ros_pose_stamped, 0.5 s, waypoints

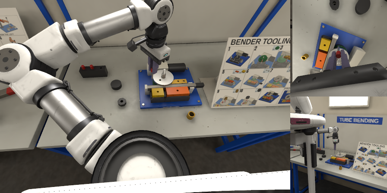R 622 -64 150, 0 1 -100, 83 55 1, 15. Base. Head -4 56. Camera 241 -5 513, 56 -4 -83, -7 -100 0
pose: {position: {x: 0.6217, y: -0.0641, z: 0.1496}, orientation: {x: 0.473, y: 0.881, z: 0.005, w: 0.000}}
gripper: {position: 0.0147}
base: {forward: 0.0000, left: 0.0000, turn_left: 0.000}
head: {pan: -0.069, tilt: 0.979}

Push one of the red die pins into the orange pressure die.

pose: {position: {x: 0.5670, y: -0.1715, z: 0.1430}, orientation: {x: 0.636, y: 0.772, z: 0.002, w: 0.000}}
gripper: {position: 0.0000}
base: {forward: -0.0001, left: 0.0000, turn_left: 0.000}
